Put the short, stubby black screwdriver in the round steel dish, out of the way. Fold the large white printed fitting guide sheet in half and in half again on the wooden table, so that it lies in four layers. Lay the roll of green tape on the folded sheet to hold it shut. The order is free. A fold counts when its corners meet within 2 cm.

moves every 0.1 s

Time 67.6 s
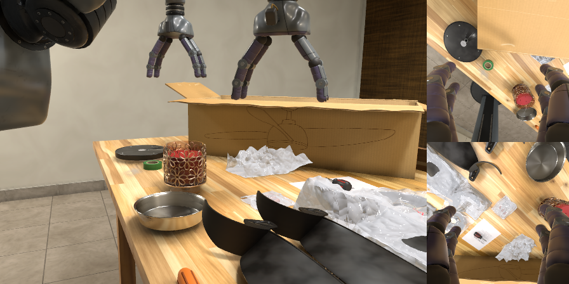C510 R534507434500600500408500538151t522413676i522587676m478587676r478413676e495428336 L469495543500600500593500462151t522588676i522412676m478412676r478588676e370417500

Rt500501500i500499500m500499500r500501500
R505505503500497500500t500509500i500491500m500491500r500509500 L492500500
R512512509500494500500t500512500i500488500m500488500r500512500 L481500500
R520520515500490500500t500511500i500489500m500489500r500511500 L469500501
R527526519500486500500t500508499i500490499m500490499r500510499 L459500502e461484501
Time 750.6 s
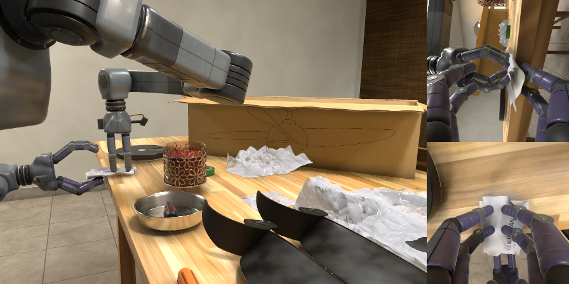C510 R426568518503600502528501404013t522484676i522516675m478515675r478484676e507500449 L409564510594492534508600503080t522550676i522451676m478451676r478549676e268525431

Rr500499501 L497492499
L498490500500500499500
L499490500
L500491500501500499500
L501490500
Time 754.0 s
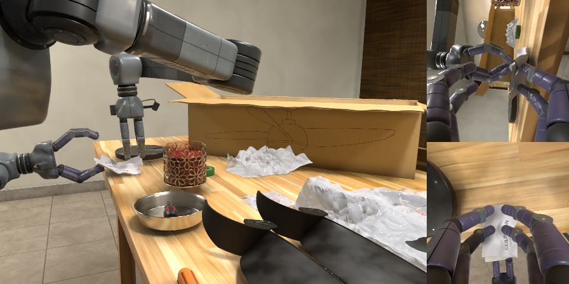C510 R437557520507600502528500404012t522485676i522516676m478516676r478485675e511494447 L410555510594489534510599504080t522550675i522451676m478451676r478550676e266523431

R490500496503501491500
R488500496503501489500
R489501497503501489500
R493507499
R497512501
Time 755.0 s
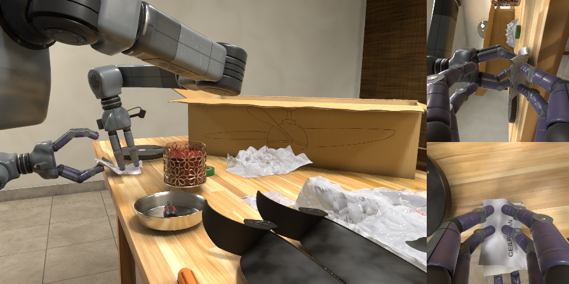C510 R432566520521598506526500404012t522485676i522516676m478516676r478485675e504495454 L410555510594489534510599504080t522550675i522451676m478451676r478550676e266523431

R502508502499500505500
R501506501498500507500
R502503501498500508500
R502504500498500509500
R502504500498500508500r500499501
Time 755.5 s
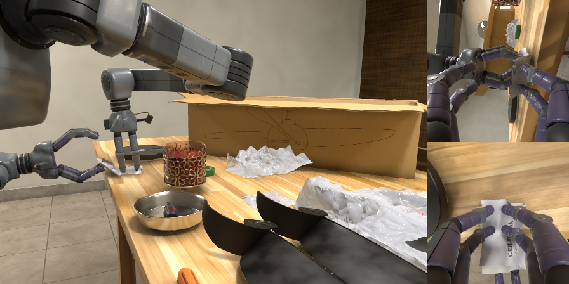C510 R433568520508600502527500404012t522485676i522516676m478516675r478485675e508498449 L410555510594489533510599504080t522550675i522451676m478451676r478550676e266523431

R502503500499500505500m500500501
hold
R500502500
hold
Ri500500499
hold
Rm500501501
R500500500500500501500r500499500
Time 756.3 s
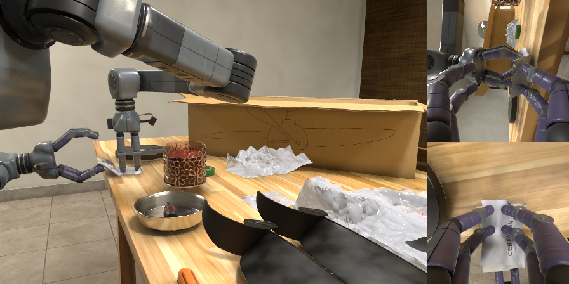C510 R433568520503600501527501404012t522485676i522516675m478515676r478485676e509498448 L410555510594489534510599504080t522550675i522451676m478451676r478550676e266523431

R500499500
R499499501500499501500i500500501
R496499502
R495499502500498500500
R495500502500497500500
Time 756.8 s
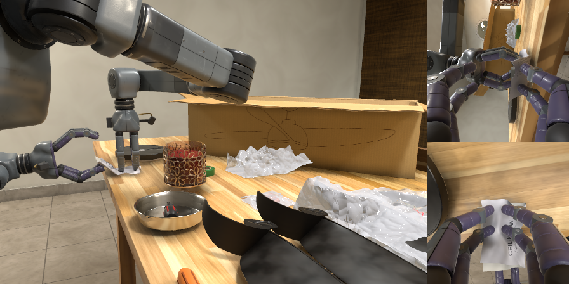C510 R431568521502600501529501404012t522485676i522516676m478516677r478484676e508499448 L410555510594489534510599504080t522550675i522451676m478451676r478550676e266523431

R496500502500498500500m500500499
R496500502500498500500
R495500502500498500500
R495500502500498500500
R497502502500498499500
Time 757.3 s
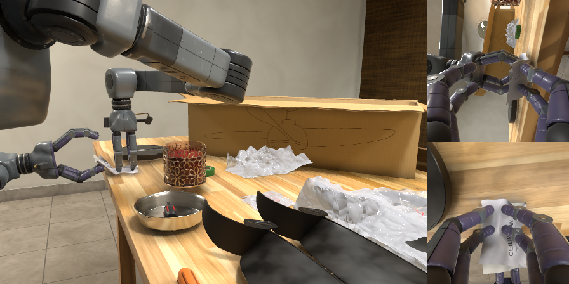C510 R429568522502600501533500406012t522485676i522516676m478516676r478484676e506499450 L410555510594489534510599504080t522550675i522451676m478451676r478550676e266523431

R498504501501499498500
hold
hold
hold
R499502499500501500500i500500499r500501500 L500499504501499499500t500499500i500501500m500501500r500499500
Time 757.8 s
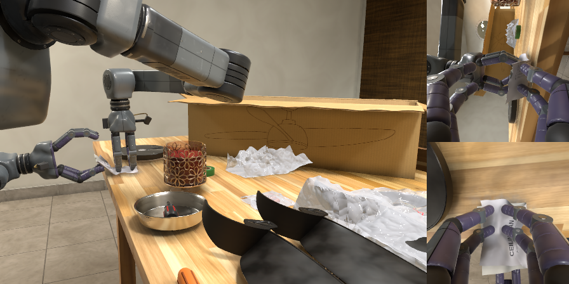C510 R429568523503600502533501406012t522485676i522516676m478516676r478484676e506498451 L410555510593489534511599504080t522550675i522451676m478451676r478550676e266523431

R497502498500502500500m500499501 L499498507501498498500
R496502498499503501500 L499499507501498498500t500494500i500508499m500508499r500492499
R497503498499503501500 L500501505501498498500t500489499i500516498m500516498r500484498
R498503498500502501500 L500502504500498497500t500482498i500525496m500525496r500475496
R497503498500502501500 L500503504500498497500i500519497m500519497r500481497
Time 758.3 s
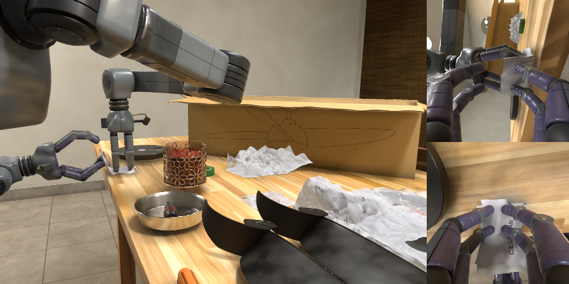C510 R427568522502600501529501404012t522485676i522516675m478514676r478484676e505499451 L410555514591484537515599506047t522536674i522470673m478470673r478531673e269526429

R498503498 L502503504501498498500t500494499i500506499m500506499r500493499
Ri500500501 L504503504501499498500t500504501i500493502m500492502r500507502
Rm500502501 L504503503501500498500t500513502i500482503m500482503r500518503
L503503503501500498500t500513502i500483503m500484503r500516503
L502503502501500498500t500511501i500489501
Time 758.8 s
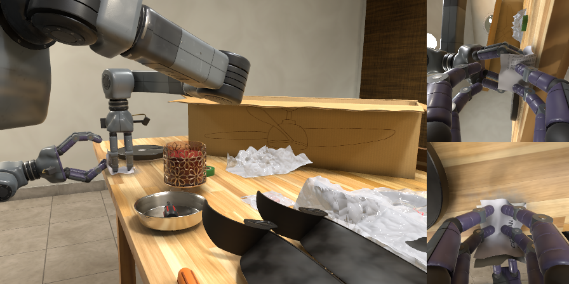C510 R427568522501600501528501404011t522485676i522515676m478514676r478484676e505499451 L411556515590479538519598508063t522541675i522458676m478458676r478542676e273530429

L502502501t500509501
L502501501t500509501m500498500
Rm500503500 L501501501500500500500r500501500
L501502501t500508501
L501502501t500508501
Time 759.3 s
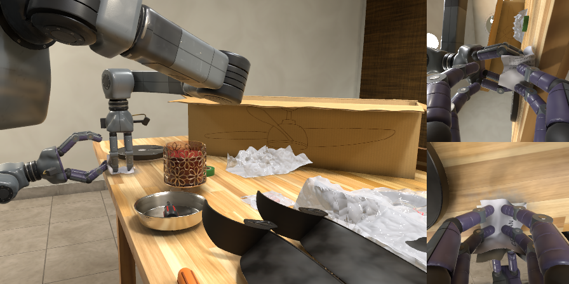C510 R427568522501600501528501404011t522485676i522515676m478516676r478484676e505499451 L412556515590478537520598508069t522544676i522456676m478455676r478544676e273531430

hold
Rt500499500m500502501
Ri500501500 Lt500508501
L499501500499499503500
R500502499 L498500499498499505500
R501499499r500501501 L499500499499500504500
R502496499
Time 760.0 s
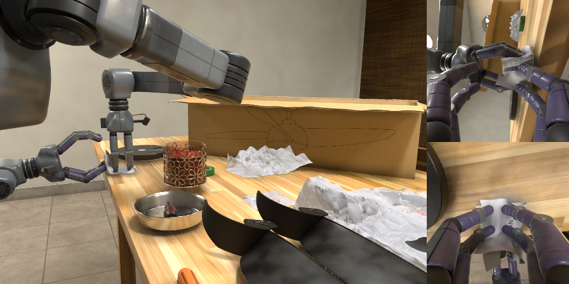C510 R427568521501600501528500404013t522484676i522516676m478517676r478485676e506499451 L411556515591483538515599507073t522548677i522456676m478455676r478544676e272529429

R505491500500500499500 L501500501499500502500t499505500
R507487501r500500499 L501499501499500504500t500499500i500504500m500504500r500496500
R507487501500500499500m500499500r500499499 L501499501499500504500t500490499i500511499m500511499r500489499
R508488501500500499500m500498499 L502499500498500504500t500482497i500520496m500520496r500479496
R511488503501500498500 L502498500498500504500t500498499i500496500m500496500r500504500
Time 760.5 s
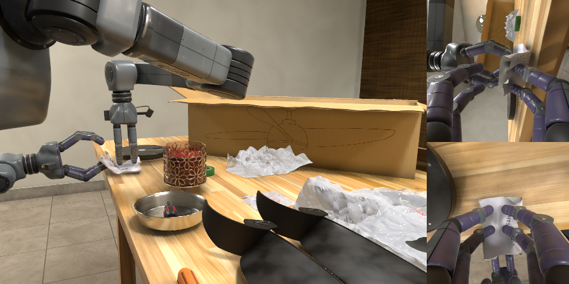C510 R431561522503600501528500404013t522484676i522516676m478517676r478485676e507497450 L412556516592490538509600504049t522537675i522469674m478469674r478531674e270527430

R515488504501500498500 L501499501498500504500m500490501
R517489504500500498500 L501499501498500504500
R516491504500500498500 L502499500499500504500
R510495503 L501500500499500503500
hold
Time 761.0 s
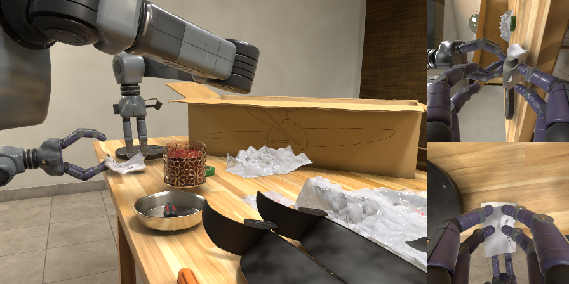C510 R438557524506600502528500404013t522484676i522516676m478516676r478484676e510493448 L412556516592497538502600501070t522545675i522456676m478456676r478544676e269526430

R500499500500500499500
hold
R500500500
hold
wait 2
R505499499500501500500 L501499500499500502500
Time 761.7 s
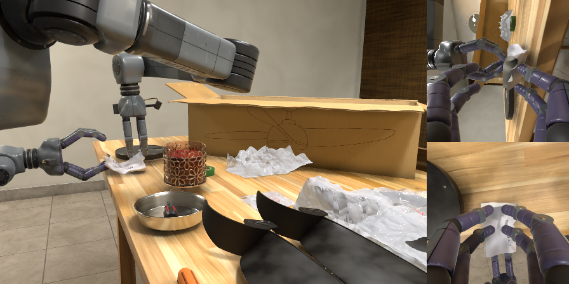C510 R438557524507600502528500404013t522484676i522516676m478516676r478484676e510493449 L412556516592497538502600501070t522545675i522456676m478456676r478544676e269526430

R510497497500502500500 L502499500498500505500
R512496496500503500500 L503499499498500506500
R511498497 L503498499498500506500
R507507500500501500500 L503499499498499506500
R503516503 L502499499498500505500
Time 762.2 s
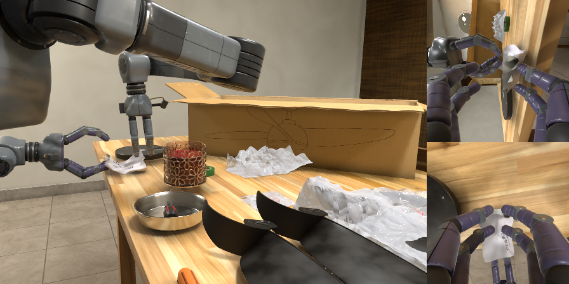C510 R443557523507600502525500403013t522484676i522516676m478516676r478484676e513493445 L414556516592508539492600497070t522545675i522456676m478456676r478544676e268524431

R501516504 L501499500499500503500
R500512505
R500511505
R500511505
R500510505
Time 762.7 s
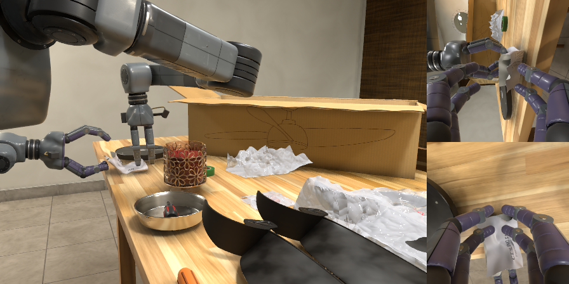C510 R444564526507600502525500403013t522484676i522516676m478516676r478484676e511495446 L414556516592511539489599496070t522545675i522456676m478456676r478544676e267524431

R501508505
R500506504
R500506504
R500505503
R500503502
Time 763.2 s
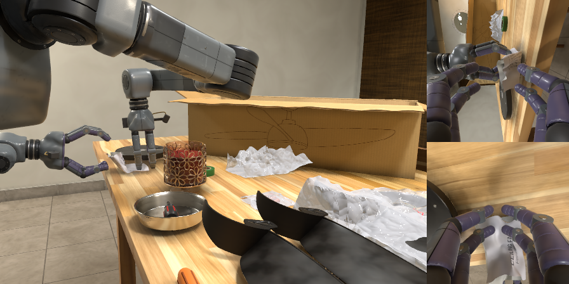C510 R444568528507600502525500403013t522484676i522516676m478516676r478485675e510496447 L414556516592511539490599496070t522545675i522456676m478456676r478544676e267524431

hold
R500502500r500499501
Rm500499501
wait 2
Rr500499501
R499503499
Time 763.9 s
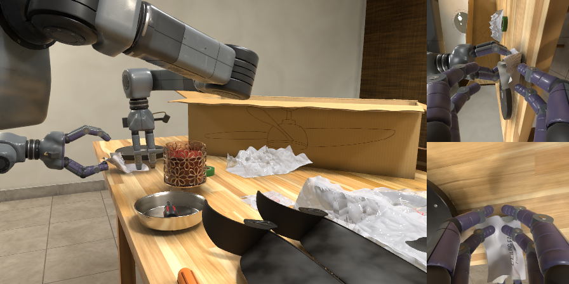C510 R444568528507600502525500403013t522484676i522516676m478516676r478485676e510496447 L414556516592511539490599496070t522545675i522456676m478456676r478544676e267524431

R495503496500502500500 L501501500
R492503493500503500500r500499501 L501501499500499500500
R490503492500504500500 L501500499
R491503491500504500500 L501499498499499500500
R492503492500503499500m500501500 L501500499499499500500
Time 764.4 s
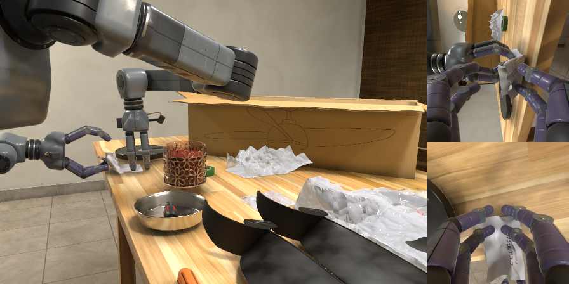C510 R440568525506600502519501402013t522484676i522516676m478514676r478484676e509497447 L415556515591511540490599496070t522545675i522456676m478456676r478544676e268525429

R494503493500503499500 L500501499500499500500
R497503495499503500500 L500501499500499500500
R499503496499503500500 L501499499500499500500
R500503497m500501500 L505497501
Rr500499500 L507497503
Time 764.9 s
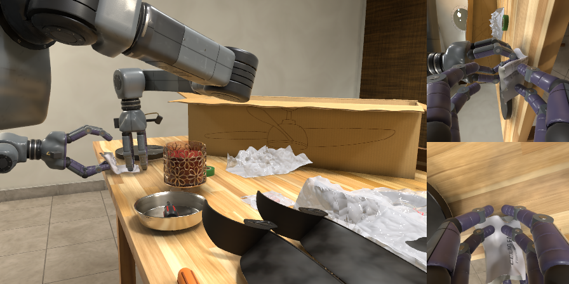C510 R439568523506600502514501401013t522484676i522516676m478515676r478484676e509498447 L416555515590511541490599496070t522545675i522456676m478456676r478544676e270526427

Rm500502500r500500499 L507498503
Rm500501500 L507499503
L507499503
Rm500501501r500501501 L507500503
L506501503500500501500
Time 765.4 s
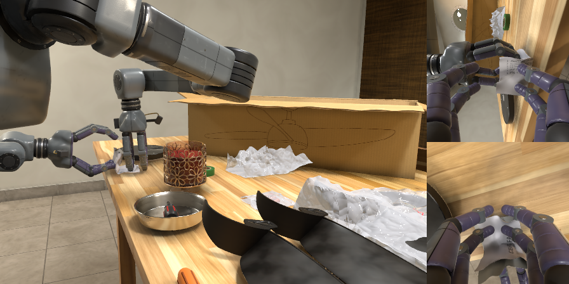C510 R439568523507600502514501401013t522484676i522516676m478515675r478484676e509498447 L420555517590511541489599496070t522545675i522456676m478456676r478544676e273530429

Rm500502501 L505501503499500502500t500500501
L505501503499500502500
L504501502499500502500
Rr500501500
Rm500502501 L501500500
